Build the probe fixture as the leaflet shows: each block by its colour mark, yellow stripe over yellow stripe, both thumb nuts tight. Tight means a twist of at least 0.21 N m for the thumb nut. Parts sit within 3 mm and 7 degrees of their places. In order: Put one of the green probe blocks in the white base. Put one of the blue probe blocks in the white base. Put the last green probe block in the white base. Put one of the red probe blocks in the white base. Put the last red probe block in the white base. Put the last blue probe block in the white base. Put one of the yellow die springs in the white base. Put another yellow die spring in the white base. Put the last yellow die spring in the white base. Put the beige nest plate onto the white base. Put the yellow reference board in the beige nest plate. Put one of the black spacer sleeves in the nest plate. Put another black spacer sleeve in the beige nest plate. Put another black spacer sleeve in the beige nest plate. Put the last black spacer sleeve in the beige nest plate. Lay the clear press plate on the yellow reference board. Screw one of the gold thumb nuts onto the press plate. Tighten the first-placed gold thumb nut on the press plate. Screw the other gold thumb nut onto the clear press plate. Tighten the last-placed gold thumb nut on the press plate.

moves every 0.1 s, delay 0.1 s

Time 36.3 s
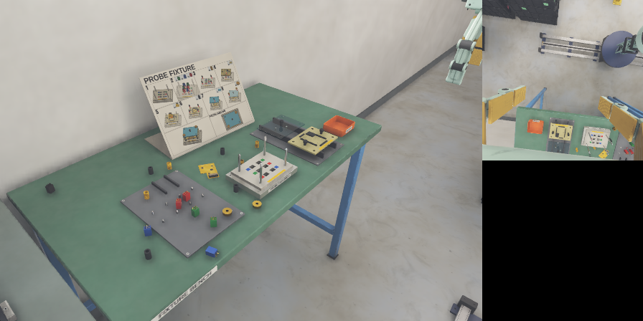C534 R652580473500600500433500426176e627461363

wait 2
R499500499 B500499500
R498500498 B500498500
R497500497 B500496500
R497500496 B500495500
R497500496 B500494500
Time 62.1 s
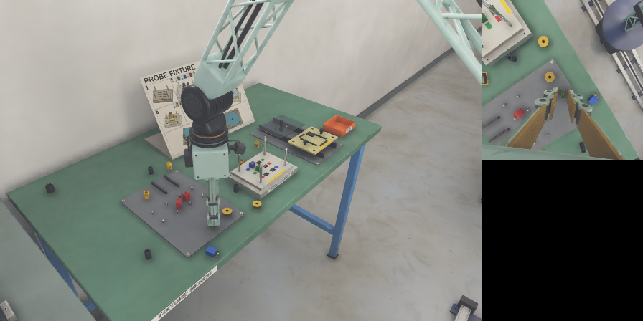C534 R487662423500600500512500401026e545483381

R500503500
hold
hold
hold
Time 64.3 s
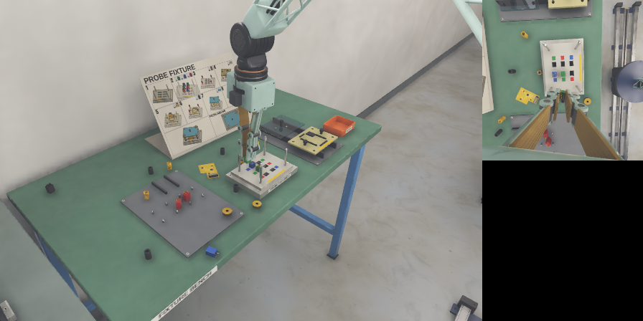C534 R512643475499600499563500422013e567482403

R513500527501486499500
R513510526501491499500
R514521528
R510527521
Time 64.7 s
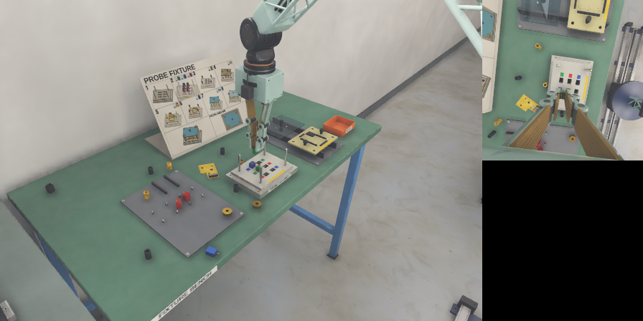C534 R519645487500600499575499434013e571486411

R505526511
R502520503
R500513501
R499506499
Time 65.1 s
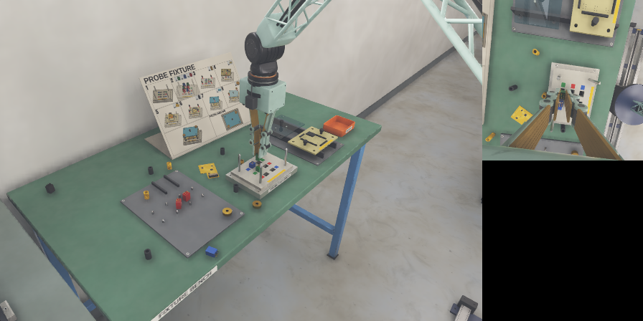C534 R521655492500600499575499434013e571494417

R500502499
hold
hold
R500503501
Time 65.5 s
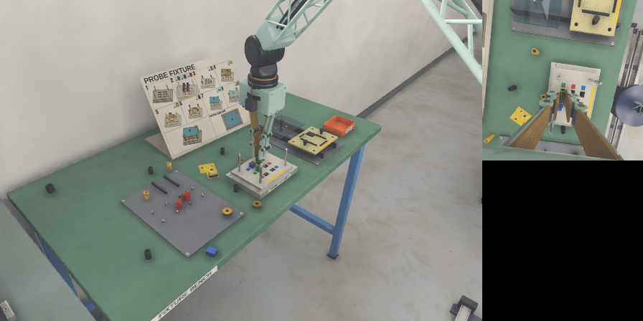C534 R521656492500600500575500434013e570494417

R501506502
R501508501
R500507500
R500506500
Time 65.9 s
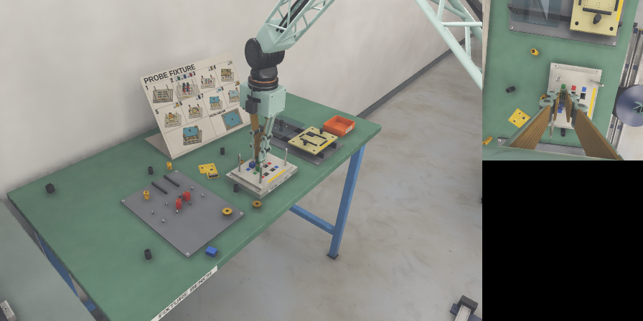C534 R521658493500600499575500434013e570496419

R500505500501500500500
R500503500
hold
hold
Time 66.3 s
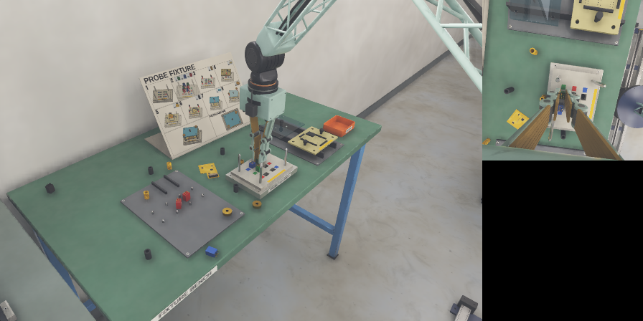C534 R521660493500600500575500434013e569496419

R500500500500500500515
R500500500500500500504
hold
hold
R500498500
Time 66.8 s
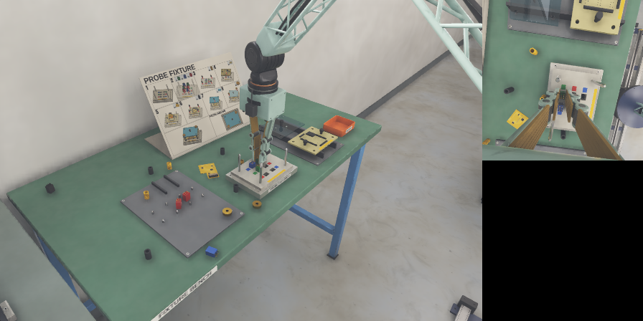C534 R521660493500600500575500434017e569496419

R500489500
R499477500
R496464497
R491459494
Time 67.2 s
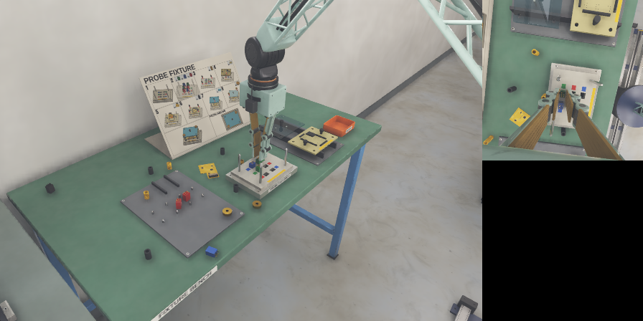C534 R521655493500600501575501434017e570494417

R480464485
R468477477499499500509
R461493470499498499500
R458505469500497499500
